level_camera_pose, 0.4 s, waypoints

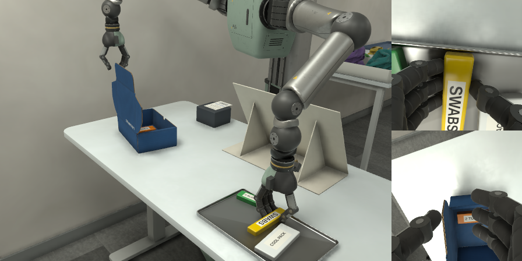R -341 345 1539, 0 100 0, 89 0 45, 34, tips 0 -27 145, 23 25 146, 0 25 147, -23 25 147. L 232 589 826, 0 100 0, 66 0 -75, 25, tips 0 22 144, 23 -21 146, 0 -21 146, -23 -21 146. Base. Camera 1361, 1 38 92, 100 -2 0
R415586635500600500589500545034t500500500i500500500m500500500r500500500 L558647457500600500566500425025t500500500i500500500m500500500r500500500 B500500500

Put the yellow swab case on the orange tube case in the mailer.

Ri500500499m500500499 L557641457500600500566500425011t500488496i500506498m500507498r500508498
